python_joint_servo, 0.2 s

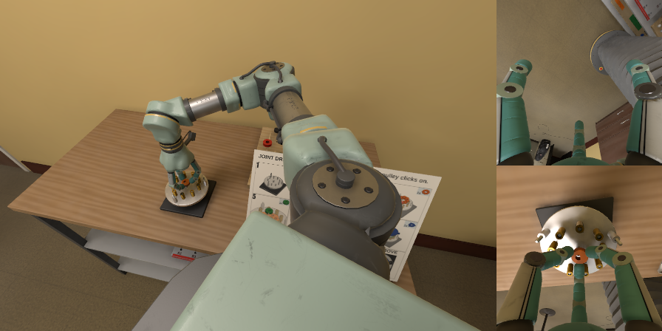R joints 80 57 -94 107 -127 95 39, 460 -317 87, 0 0 -100, -95 31 0, 22, tips 0 -18 147, 16 10 146, -17 10 146. L joints 112 60 -75 122 -119 146 -79, 346 292 384, 0 0 -100, 0 -100 0, 142, tips 0 82 147, 71 -41 147, -71 -41 147. Torso joints 444. Base. Head -58 48. Camera 67 -67 628, 35 -57 -74, -85 -53 0
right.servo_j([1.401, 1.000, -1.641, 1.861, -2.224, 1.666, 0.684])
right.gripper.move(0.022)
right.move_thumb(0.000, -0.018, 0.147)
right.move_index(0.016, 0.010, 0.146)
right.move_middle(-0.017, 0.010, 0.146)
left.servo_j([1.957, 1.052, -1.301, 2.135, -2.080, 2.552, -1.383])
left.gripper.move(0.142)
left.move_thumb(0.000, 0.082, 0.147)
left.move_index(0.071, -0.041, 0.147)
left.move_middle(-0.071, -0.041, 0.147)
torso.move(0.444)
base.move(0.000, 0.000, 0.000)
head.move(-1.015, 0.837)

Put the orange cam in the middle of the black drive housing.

right.servo_j([1.396, 0.999, -1.642, 1.860, -2.227, 1.661, 0.686])
right.gripper.move(0.007)
right.move_thumb(0.000, -0.013, 0.145)
right.move_index(0.011, 0.007, 0.143)
right.move_middle(-0.011, 0.006, 0.143)
head.move(-1.013, 0.837)
